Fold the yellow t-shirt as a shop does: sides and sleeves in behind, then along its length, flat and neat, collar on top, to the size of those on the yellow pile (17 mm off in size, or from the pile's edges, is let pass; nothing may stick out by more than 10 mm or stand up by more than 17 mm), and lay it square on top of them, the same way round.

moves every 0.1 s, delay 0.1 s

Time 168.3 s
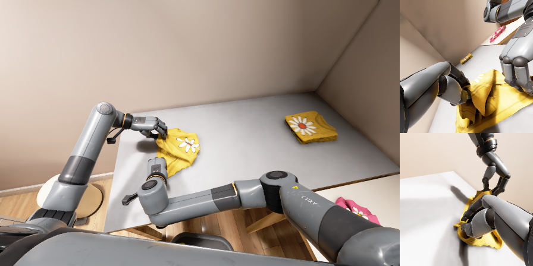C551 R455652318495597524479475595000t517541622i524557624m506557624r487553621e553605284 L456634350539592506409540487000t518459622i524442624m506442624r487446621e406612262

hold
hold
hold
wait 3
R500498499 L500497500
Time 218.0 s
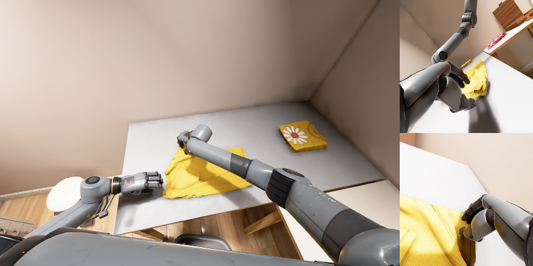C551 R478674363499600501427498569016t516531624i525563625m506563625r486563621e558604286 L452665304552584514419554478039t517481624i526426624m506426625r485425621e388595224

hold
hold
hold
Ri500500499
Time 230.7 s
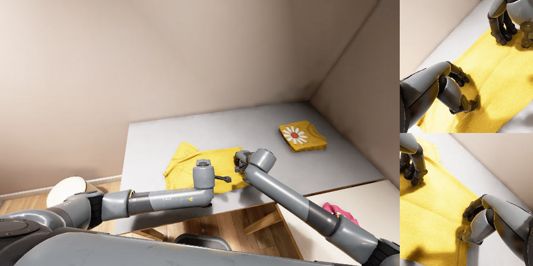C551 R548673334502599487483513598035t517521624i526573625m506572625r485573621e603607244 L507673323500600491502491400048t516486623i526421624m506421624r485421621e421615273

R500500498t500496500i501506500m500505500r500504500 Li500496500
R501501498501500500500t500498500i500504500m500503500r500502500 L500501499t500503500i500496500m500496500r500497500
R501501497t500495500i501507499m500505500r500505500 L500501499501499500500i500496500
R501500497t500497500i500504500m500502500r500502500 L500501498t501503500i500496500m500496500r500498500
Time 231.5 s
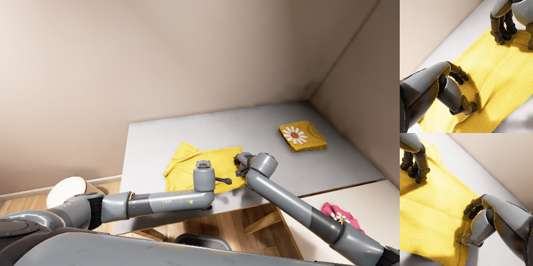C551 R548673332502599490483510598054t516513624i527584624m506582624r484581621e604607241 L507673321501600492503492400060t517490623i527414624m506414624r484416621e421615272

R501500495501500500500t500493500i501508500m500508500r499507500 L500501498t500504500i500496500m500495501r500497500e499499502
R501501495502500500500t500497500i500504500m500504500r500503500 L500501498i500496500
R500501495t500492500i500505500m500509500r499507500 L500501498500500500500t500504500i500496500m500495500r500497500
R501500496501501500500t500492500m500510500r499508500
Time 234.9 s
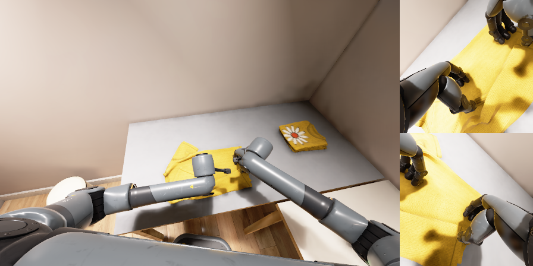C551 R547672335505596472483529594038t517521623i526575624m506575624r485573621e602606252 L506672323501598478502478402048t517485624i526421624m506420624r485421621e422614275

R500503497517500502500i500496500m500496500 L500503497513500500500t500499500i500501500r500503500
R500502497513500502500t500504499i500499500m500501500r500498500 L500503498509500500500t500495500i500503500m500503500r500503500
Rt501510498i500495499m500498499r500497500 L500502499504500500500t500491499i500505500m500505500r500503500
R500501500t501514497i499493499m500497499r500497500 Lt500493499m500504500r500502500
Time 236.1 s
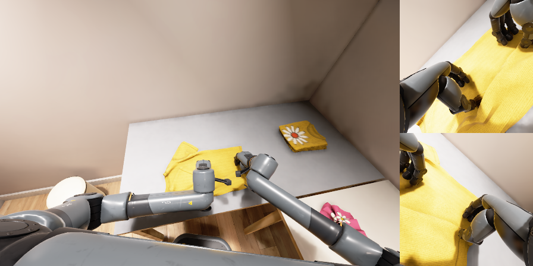C551 R548673334501600494483506598031t517524623i526571624m506572624r485572621e603608240 L506673322500600495503495400045t517484623i526422624m506422624r485422621e421615272

R500500497501500500500t500497500i500503500m500503500r500502500 Lt500501501i500501500m500499500r500501500
R500500497t500494500i500505500m500505500r500505500 L500500498500499500500t500505501i500495500m500495500r500496500
R501500496t500498500 L500500498t500500501i500500499m500500499r500501500
R501500496t500494500i500505500m500505500r500505500 L501500498t500505500i500495500m500495500r500495500
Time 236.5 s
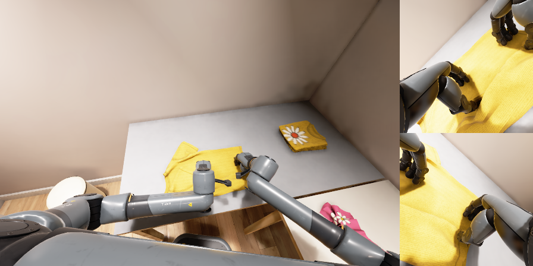C551 R548673332501600495483505598042t517518623i526576624m506576624r485576621e603608239 L506673322500600496503496400052t517488624i527419625m506419625r484419621e421616272

R501500495t500496500m500504500r500504500 L500500498t500501500i500499500m500499500r500499500
R500500495501500500500t500494500i500505500m500504500r500504500 L500501498t500506499i501494500m500495500r499494500
R500500495t500495500m500504500r500504500 L500501497500499500500t500501500i500499500m500499500r500499500
R501500495t500495500i500504500m500504500r500504500 L500500497t500506500i501494500m500494500r499494500
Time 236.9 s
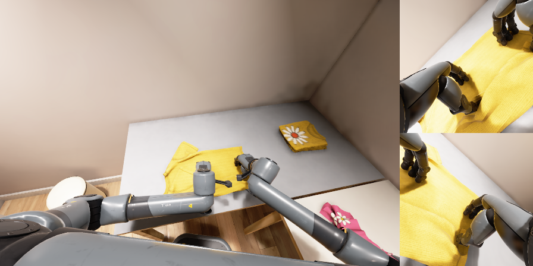C551 R548673330501600496483504598052t517513623i527581624m506582624r484582621e604608236 L507673321500600496504496400059t517491624i527416625m506415624r484416621e421616271

R501500495501500501500t500491500i501509500m500508500r499509500 L500500498m500494500e500499502
R501500496t500489500i501511500m500510500r499511500 L500500498
L500500499m500496500
R500500500m500505500
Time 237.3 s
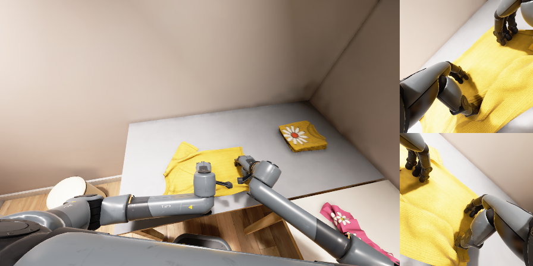C551 R548673329500600497483503598069t517504624i528590625m506590624r484591621e605607234 L507673320501600496504496400069t516496624i527410625m506410624r484410621e421616271

hold
Lt500501500
Lt500497500i500502500m500501500r500505500
Lt501493500i500505500m500503500
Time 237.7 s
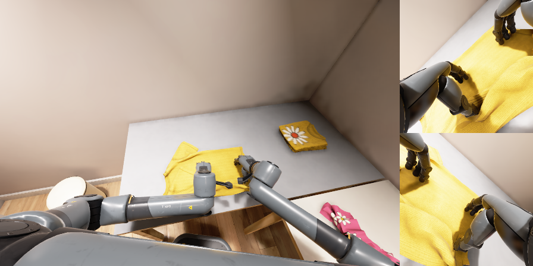C551 R548673328500600497483503598079t517499623i528594624m506595624r483595621e605607234 L507673320501600496504496400071t516497624i528410625m506408624r484410621e421616271

Lt501490500i500506500m500504500
Lt500493500m500504500r500503500
Lt500495500i500504500m500504500r500505500
Lt500498500i500504500m500504500r501506500
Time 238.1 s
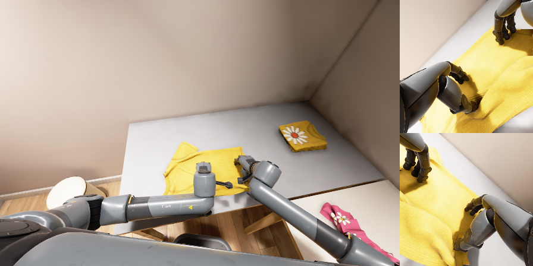C551 R548673328500600497483503598079t517499623i528594624m506595624r483595621e605607234 L507673320501600496504496400058t517488624i527416625m506412624r484415621e421616271

hold
Lm500503500r500504500
Lr500503500
Lt500501500i500501500m500502500r500503500
R500496500 L500496500
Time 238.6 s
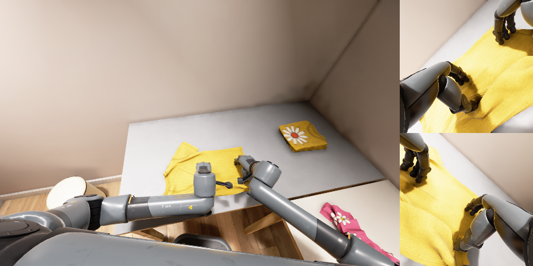C551 R548673328500600497483503598079t517499623i528594624m506595624r483595621e605607234 L507673320501600496504496400053t517487624i527419625m506416624r485422621e421616271

R500491500e505496502 L500491500i500501500
R500488500e505495503 L500488500m500501500r500501500
R500488500e504496502 L500488500t500505500i501494500m500496500r499490500
R500488500e503496501 L500488500t500509500i501491500m500492500r499488500
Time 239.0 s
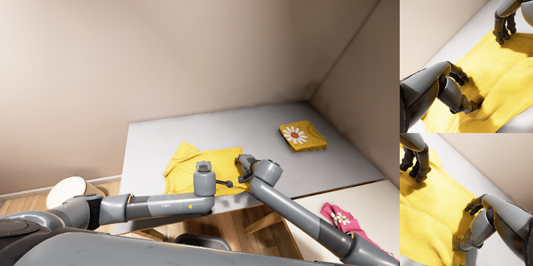C551 R548670328500600497483503598079t517499623i528594624m506595624r483595621e606606235 L507670320501600496504496400053t517488624i527420625m506417624r485424621e420615271

R500488500m500499500r500499500e503496502 L500489500t500502500i500498500m500499500r499494500
R500488502e504496503 L498488502501500500500t500504499i500496500m500497500r499494500
R502488504t500502500i500498500m500498500 L495488505t500500499i500499500m500501500r500499500
R504487506t500505500i500497500m500499500r500498500 L491487510t500501500i500499500m500499500r500498500
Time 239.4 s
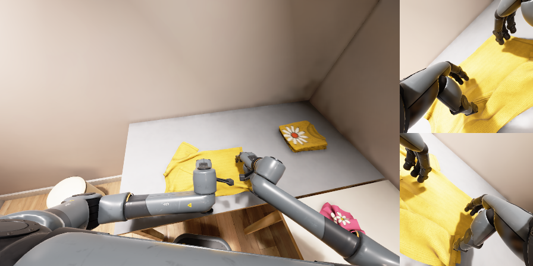C551 R549665329500600497483503598079t517499623i528594624m506594624r483594621e608604235 L506665320501600497505496400062t517493624i527414625m506414624r484414621e420615272

R506486509501499500500t500502500m500498500r500499500 L487486514t500498500i500502500m500502500r500502500
R507487512t500503500i500497500r500497500 L484486518501500500500t500495500m500501500r500502500
R508487515501499500500t500508501i500494501m500496500r500495500 L482487521t500498500m500502500r500501500
R508489515501499500500t500503500i500497500m500496500r500497500 L481488523501499500500t500498500m500501500r500504500e486489507
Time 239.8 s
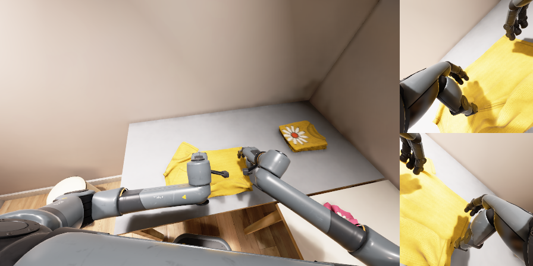C551 R551659333500600498482502598073t517502623i528591624m506592624r483593621e610602238 L501659326500600497505497400062t517492623i527414625m506414624r484413621e416612273

R508490516501499500500t500504500i500497500m500499500r500495500 L479490523502499500500t500494500i500504500m500503500r500505500
R507493516501499500500t500499500m500499500r500499500 L480493523t500497500m500504500r500504500
R506495516t500501500i500499500m500499500r500496500 L481495522t500496500i500505500m500505500r500504500
R505498515t500506500i500496500m500497500 L483497521501499500500t500499500i500501500m500501500
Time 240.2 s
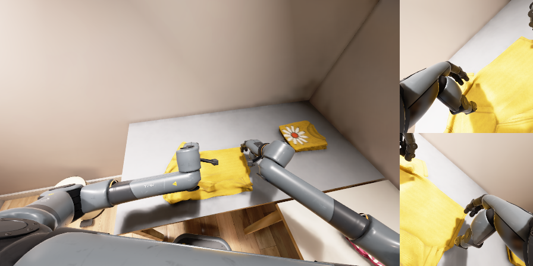C551 R554655340500600499480501598065t517507624i527587625m506589624r484587621e611600242 L492655336501600499505499400054t517487623i527417625m506416624r484418621e410608275

R504498515501500500500t500503500m500496500r500496500 L484498521t500494500i500503500m500501500r500503500
R503500514t500502500m500495500 L484499521501499501500t500498500i500503500m500503500
R503500515t500502500i500498500m500498500r500497500 L484500520501498501500t500497500m500502500r500502500
R503501515t500500499i500498500m500499500r500499500 L484500520501498500500t499500500e494492505
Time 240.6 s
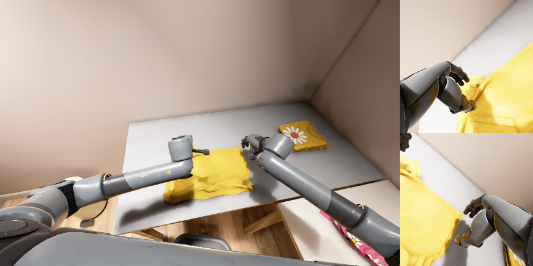C551 R556654346500600500480500598058t517510624i527583625m506585624r484584621e610600247 L485655345500600500506500400048t517484623i527420625m506419624r485421621e407605277

R503500516501500501500t500501500i500499500r500497500 L483501521500498500500t500499500i500501500r500502500
R502501516t500505500i500496500m500497500 L484500522500497500500t500494500i500504500m500502500
R502500517501500500500t500504500m500496500r500496500 L484500522501497500500t500498500m500504500r500502500
R502501517m500495500 L484501522501497500500t500497500m500502500
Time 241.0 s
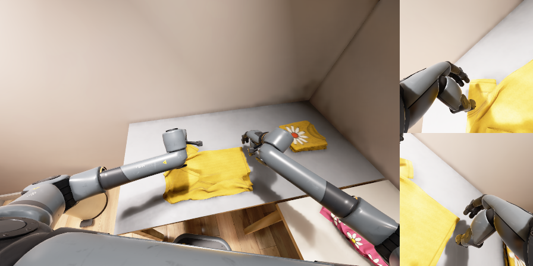C551 R557655353499600501480499598054t517512624i527581625m506584625r484581621e608600251 L478655354500600500510500401044t517482624i526422625m506421624r485423621e405602279

R501502517t500503500i500498500m500499500r500497500 L484502522501497500500t500501500m500501500r500502500
R500502518t500508500i500495500m500498500 L484502523501497499500t500499500i500501500
R501502519t500502500i500497500m500496500r500497500 L484502524501496500500t500495499i500504499m500502499r500502500
R500503519501500500500t500502500m500498500 L484503523500496500500t500501500i500501500m500500501
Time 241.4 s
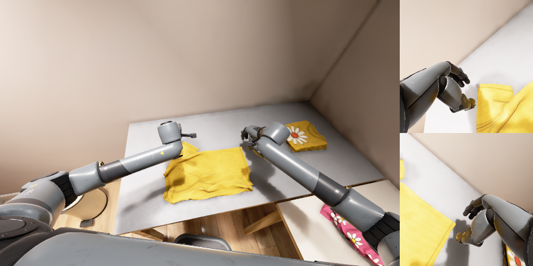C551 R558656361500600501480499598045t517517624i526577625m506580625r485578621e606600257 L471656364500600502514502401040t517480624i526425625m506423624r485425621e405601281

R500504518t500498500m500497500 L485504522500496500500t500496500i500503500m500501500
R500502511 L490502515t500502500i500499500m500502500e501496506
R500500504
Lm500502500
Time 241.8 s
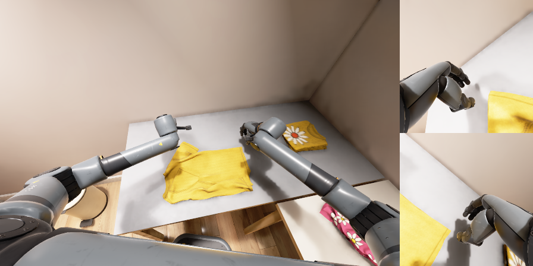C551 R558657368500600502480498598041t517518624i526575625m506577625r485576621e602600262 L465657372500600501519501402035t517478623i526428625m506424624r485426621e406599283

hold
Rt500499500i500501500r500501500 L501500499m500501500r500501500
R496501501 L507504495t500497500i500501500
R493502503t500499500i500501500m500501500 L514509489t500499500m500501500
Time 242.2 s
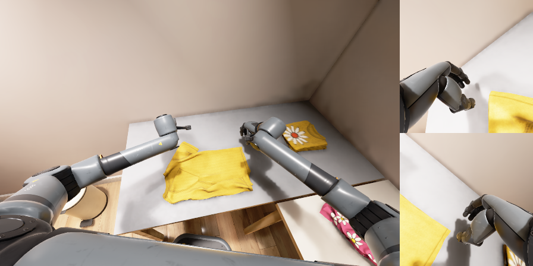C551 R558657368500600502480498598042t517518624i526576625m506576625r485576621e602600263 L465657373500600502519502402037t517480623i526426624m506426624r485426621e406599284

R491503503500499500500i500501500 L517512486t500497500
R491503502t500499500i500501500m500502500r500501500 L516513487499500500500t500500501m500501500r500501500
R491502502500499500500i500501500 L513512490t500498500
R490502503t500498500i500502500r500502500 L512512492t500501500
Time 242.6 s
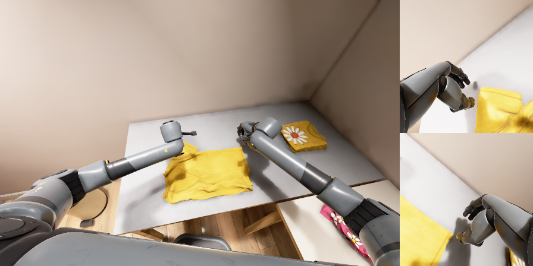C551 R554658369500600502479498598044t517517624i526577625m506577625r485577621e600601264 L471662367500600501519501402034t517478623i526427624m506427624r485427621e409603283

R490503503499499500500 L509512494
R491503503m500501500 L506512496
R491503503500499500500t500499500 L503512498
R491503502500499500500t500499500i500501500m500502500r500501500 L502513499
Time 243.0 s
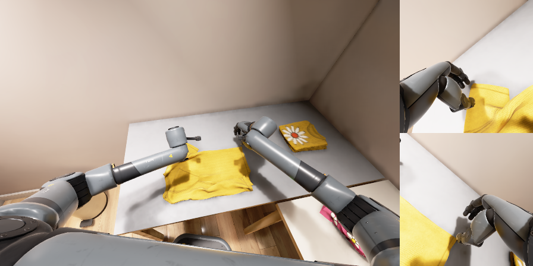C551 R550659370500600501478499598047t517515624i526578625m506578625r485579621e597602267 L475667365500600501519501402034t517478623i526427624m506428624r485428621e412605282

R491503502m500501500e497499506 L501513500
R490502503500499500500t500498500i500502500m500501500r500502500e496499506 L501511500e503500501
R491502503i500501500 L500508500
R490502503500499500500i500502500m500501500 L500506501
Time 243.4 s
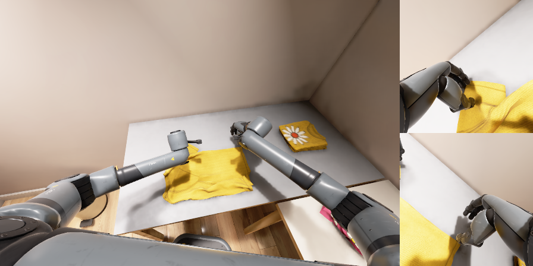C551 R546661371500600501477499597049t517514624i527579625m506580625r485580621e595602269 L476672365500600501519501402034t517479623i526427624m506428624r485428621e414606282

R491503502t500499500i500501500m500501500 L500505500
R491502502499499500500 L500503500
R495502501
hold
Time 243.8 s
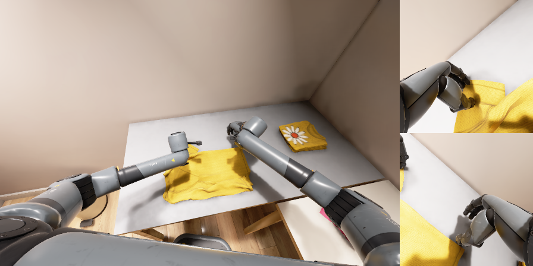C551 R542662372500600500475500597051t517513624i527581625m506581625r484581621e593603271 L476675365500600501519501402034t517479623i526427624m506428624r485428621e414607282

hold
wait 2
L500501500t500498500i500502500m500502500r500502500
Li500501500m500501500r500505500
L500501501t501492499i500503500m500502500
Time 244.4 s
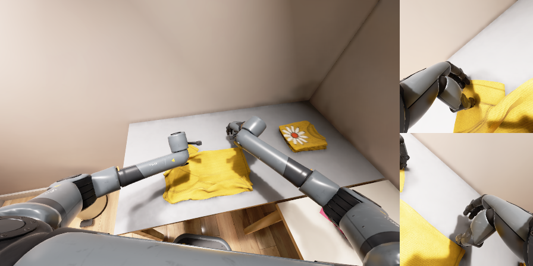C551 R542662372500600500475500597051t517513624i527581625m506581625r484581621e592603271 L476675365500600501519501402033t517478623i526428624m506429624r485429621e414607282

Lt501488498i500506499m500503499
Lt501488497i500506499r500502500
L500500502t500491498i500506499m500504499r500503500
L499500502t500494499
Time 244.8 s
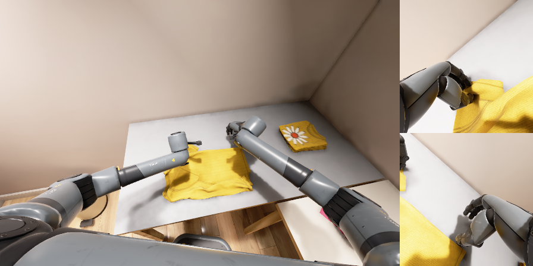C551 R542662372500600500475500597051t517513624i527581625m506581625r484581621e592603271 L476675365500600501519501402018t518467621i525434623m506431623r486433621e415607282

Li500503500m500503500r500503500
L500500501t500497500i500503500m500503500r500503500
L500500502t500497499m500503500
Lt500497499i500503499m500503500r500503500
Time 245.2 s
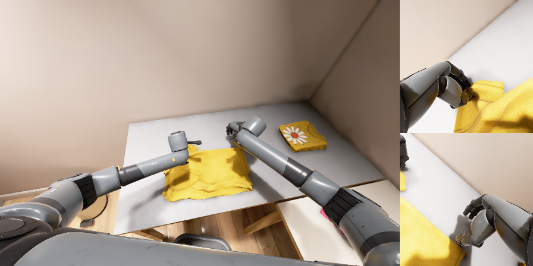C551 R542662372500600500475500597051t517513624i527581625m506581625r484581621e592603271 L476675366500600501519501402009t518462621i525438623m506435623r486437621e415607282

L500500501t500497499i500503499
L500500501i500502500m500502500r500502500
Lt500498500
Li500501500r500502500
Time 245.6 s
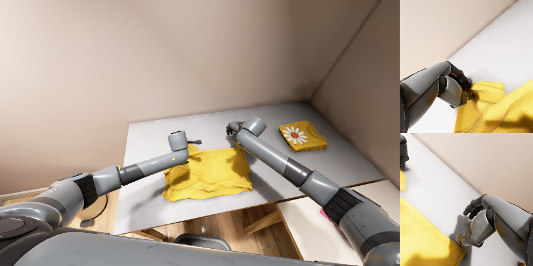C551 R542662372500600500475500597051t517513624i527581625m506581625r484581621e592603271 L476675366500600501519501402004t518460620i525440623m506438623r486439621e415607282

Lt500498500i500502500m500502500
Lt500498500
Lt500498500i500502500m500502500r500501500
Lt500497500i500502500m500502500r500502500
L500499500i500502500m500502500
L500497500t500497499i500503499m500502500r500502500
L500494500t501496499i500504499m500502500r500502500
